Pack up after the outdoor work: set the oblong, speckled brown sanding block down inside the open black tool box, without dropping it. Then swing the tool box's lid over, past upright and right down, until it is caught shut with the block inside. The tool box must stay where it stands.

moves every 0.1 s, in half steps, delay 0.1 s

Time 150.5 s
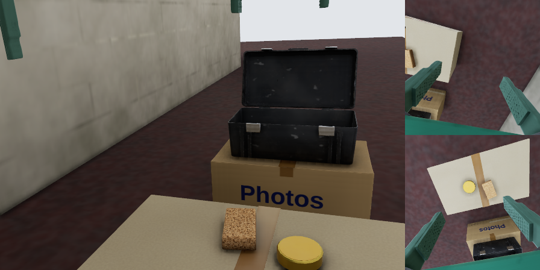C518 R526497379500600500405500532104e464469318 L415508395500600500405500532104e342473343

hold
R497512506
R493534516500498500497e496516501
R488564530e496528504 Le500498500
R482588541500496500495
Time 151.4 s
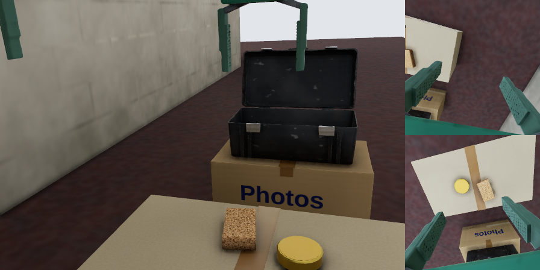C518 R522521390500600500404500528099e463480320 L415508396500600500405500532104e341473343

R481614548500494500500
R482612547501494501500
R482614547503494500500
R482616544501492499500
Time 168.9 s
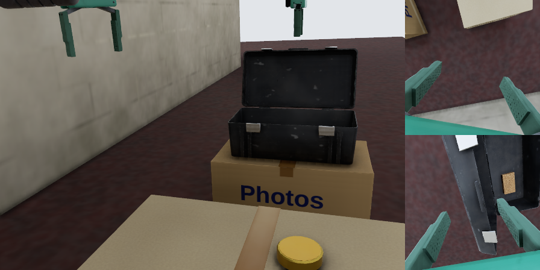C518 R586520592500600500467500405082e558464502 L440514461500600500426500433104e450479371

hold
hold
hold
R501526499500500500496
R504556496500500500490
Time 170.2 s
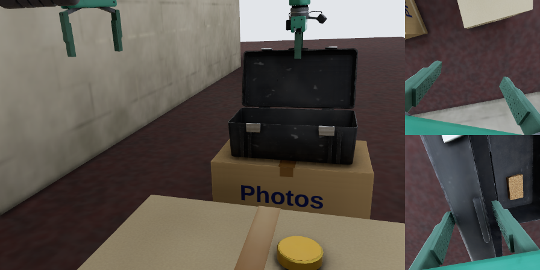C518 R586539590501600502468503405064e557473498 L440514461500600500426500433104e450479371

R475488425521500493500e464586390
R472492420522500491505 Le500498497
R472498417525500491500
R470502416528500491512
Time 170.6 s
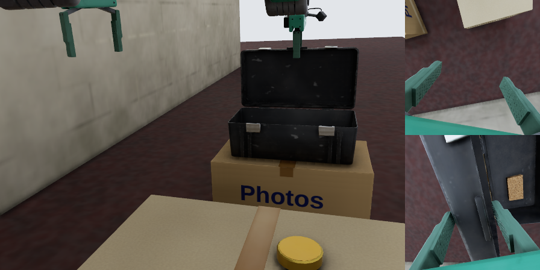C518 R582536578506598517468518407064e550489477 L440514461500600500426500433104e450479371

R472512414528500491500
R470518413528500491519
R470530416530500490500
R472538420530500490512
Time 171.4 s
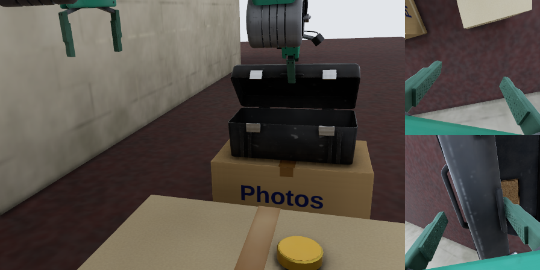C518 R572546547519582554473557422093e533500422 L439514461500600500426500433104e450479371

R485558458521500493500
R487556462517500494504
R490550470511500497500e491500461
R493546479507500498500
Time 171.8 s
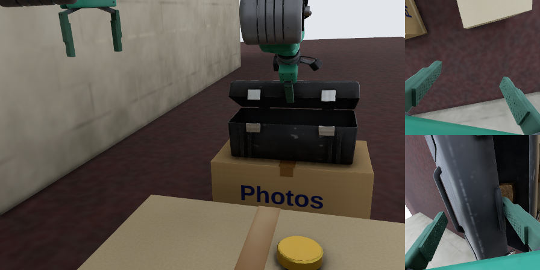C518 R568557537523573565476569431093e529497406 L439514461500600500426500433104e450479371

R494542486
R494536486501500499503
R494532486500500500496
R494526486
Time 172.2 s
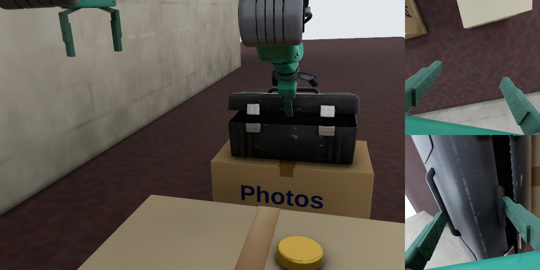C518 R567566534523570567477571434098e528498403 L439514461500600500426500433104e450479371

R495522485
R495520485499500499506
R494520483499500499514
R494516483
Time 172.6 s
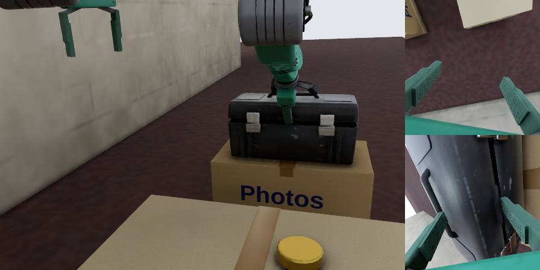C518 R566571531523571567477571433094e528497401 L439514461500600500426500433104e450479371

R496512487
hold
R499502499500500500503
Re496516496
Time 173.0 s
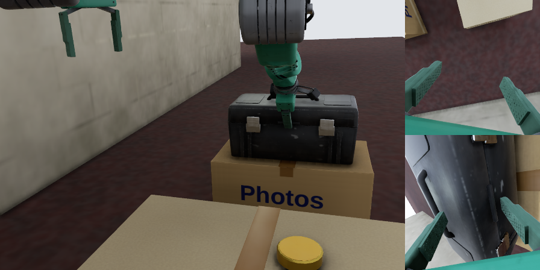C518 R565573528524571567477571433096e528497400 L439514461500600500426500433104e450479371

R500500500500500500491
hold
hold
hold
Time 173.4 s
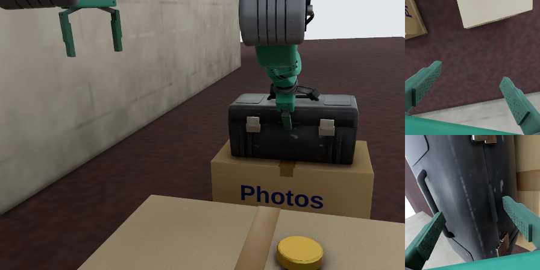C518 R565573528524571567477571433099e528497399 L439514461500600500426500433104e450479371

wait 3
R501500499
hold
R500500497
hold
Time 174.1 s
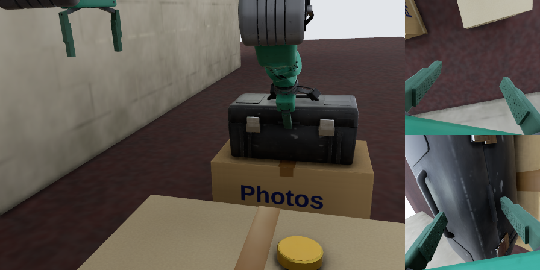C518 R565573528524571567477571433094e528497399 L439514461500600500426500433104e450479371

hold
hold
R496488487497500500500 L500502500
R490474473492500503500
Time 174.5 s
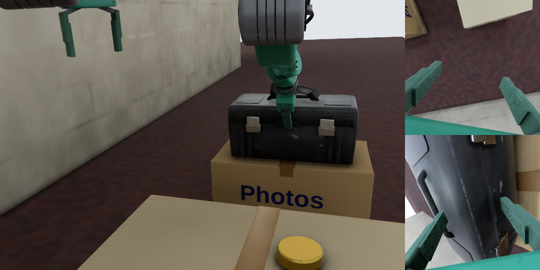C518 R565573528524571567477571433094e528497399 L439514461500600500426500433104e450479371

R485454461485500507500
R485442458478500509500e492488476
R487434462473500510500e494502489
R488432469470500510500e499514504
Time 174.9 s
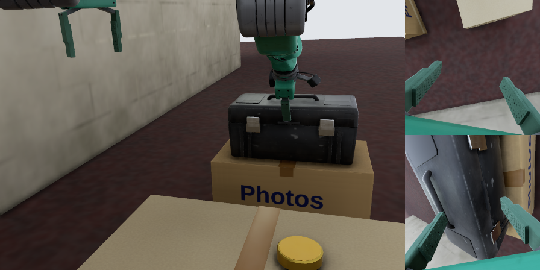C518 R562564520521579558474562426094e527493394 L439514461500600500426500433104e450479371

R491442478472500509500
R493454482476500508500
R496474487
R498490493494500503500
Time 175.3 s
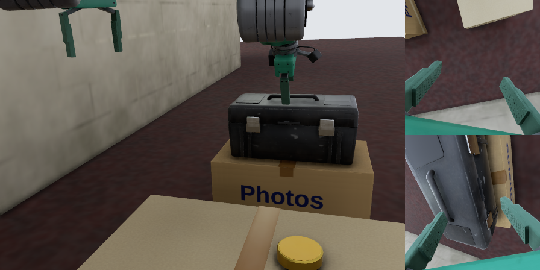C518 R561553516516588544471547417094e527495396 L439514461500600500426500433104e450480371

hold
hold
hold
hold
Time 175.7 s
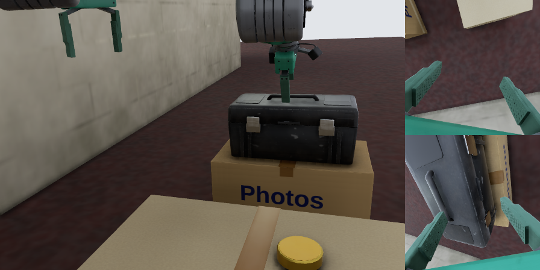C518 R561552515515589543471546416094e527496396 L439514461500600500426500433104e450480371

hold
R499500501
hold
hold
hold
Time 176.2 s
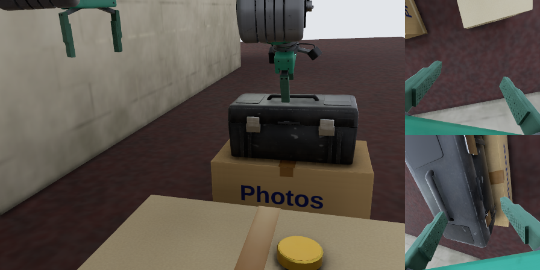C518 R560552516515589543471546416094e527496397 L439514461500600500426500433104e450480371

hold
hold
hold
hold
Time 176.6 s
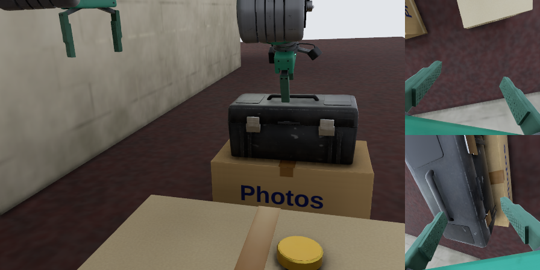C518 R560552516515589543471546416094e527496397 L439514461500600500426500433104e450480371

hold
hold
hold
hold
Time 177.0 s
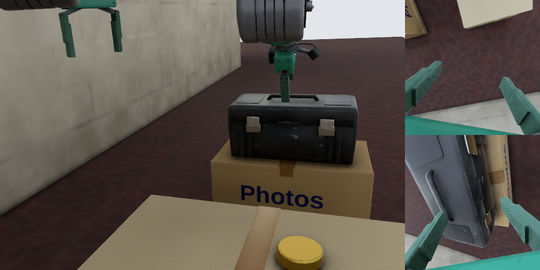C518 R560552516515589543471546416094e527496397 L439514461500600500426500433104e450480371

done
